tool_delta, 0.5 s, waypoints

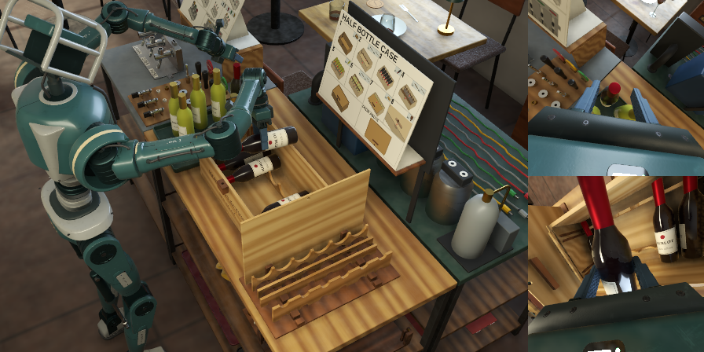R -14 1220 1337, 10 94 -31, -33 33 88, 57. L -120 1199 1773, 37 71 59, 85 -2 -52, 55. Base. Camera 1483, 0 72 70, 100 0 0

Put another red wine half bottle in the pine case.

R494475552527489485490 L495500510501501501500 B500500500
